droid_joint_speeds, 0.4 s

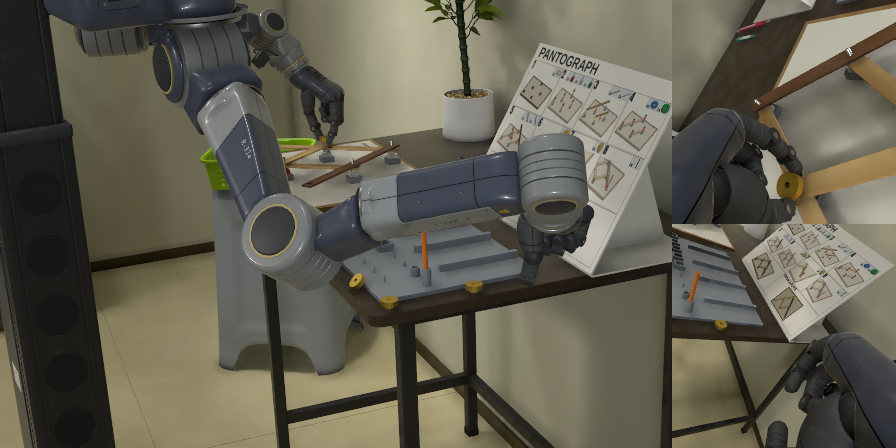R joints 87 59 -43 58 93 -109 -73, 359 -522 134, 6 30 -95, 70 67 26, 16, tips 18 25 107, 17 68 108, 6 43 74, -10 40 66, -22 39 60. L joints 68 80 -94 57 118 -63 -68, 537 428 68, 0 0 -100, -68 73 0, 4, tips 6 -34 125, 26 -61 126, 6 -44 69, -10 -41 62, -22 -41 56. Torso joints 503. Base. Camera -366 -1539 629, 40 86 -33, 90 -44 -6

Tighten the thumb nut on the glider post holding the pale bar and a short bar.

[0.00, 0.00, 0.00, 0.00, 0.00, 0.00, 0.00, 0.83, 0.000, 0.000, 0.000, 0.000, 0.000, 0.000, 0.000, 0.000, 0.000, 0.000, 0.000, 0.000, 0.000, 0.000, 0.000, 0.00, 0.00, 0.00, 0.00, 0.00, 0.00, 0.00, 0.97, -0.025, 0.032, 0.005, 0.021, -0.024, 0.008, 0.000, 0.000, 0.000, 0.000, 0.000, 0.000, 0.000, 0.000, 0.000, 0.000, 0.000, 0.000, 0.000]
